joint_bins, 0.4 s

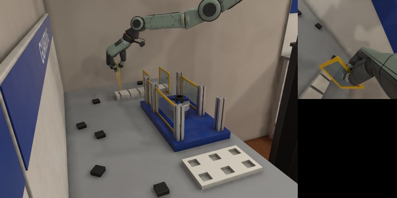R joints 28 49 37 11 -47 -45, 795 -359 176, 3 -31 -95, 99 10 0, 0, tips 20 44 149, 27 62 151, 5 62 149, -17 60 145. Torso joints 834. Base. Camera 900 873 532, -20 -89 -41, -97 23 -4

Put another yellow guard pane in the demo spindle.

128 124 146 126 115 132 0 128 128 128 128 128 128 128 128 128 128 128 128 128 128 128 128
